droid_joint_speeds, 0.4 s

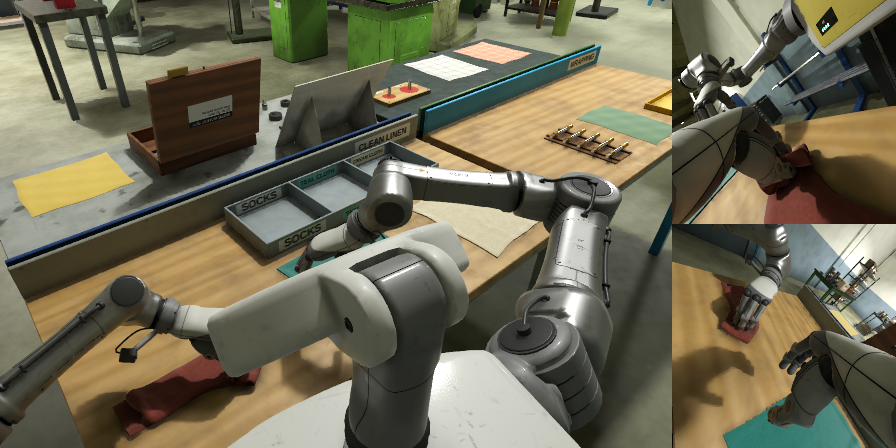R joints 64 72 -54 118 -93 58 -171, 512 -151 113, 0 0 -100, 61 79 0, 59, tips 12 13 134, 25 88 136, 7 88 135, -12 89 131. L joints 50 50 -47 113 122 -65 -58, 482 46 31, -18 -38 -91, 39 82 -42, 4, tips 16 -37 136, 25 -56 136, 6 -58 136, -11 -52 131. Torso joints 655. Base. Camera -125 123 755, 74 -34 -58, -43 -90 -1

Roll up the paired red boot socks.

[0.00, 0.00, 0.00, 0.00, 0.00, 0.00, 0.00, 0.43, 0.000, 0.000, 0.000, 0.000, 0.000, 0.000, 0.000, 0.000, 0.000, 0.000, 0.000, 0.000, -0.14, 0.03, 0.17, -0.02, 0.20, 0.06, -0.09, 1.00, 0.000, 0.000, 0.000, 0.000, 0.000, 0.000, 0.000, 0.000, 0.000, 0.000, 0.000, 0.000, 0.000, 0.000, 0.000, 0.000]
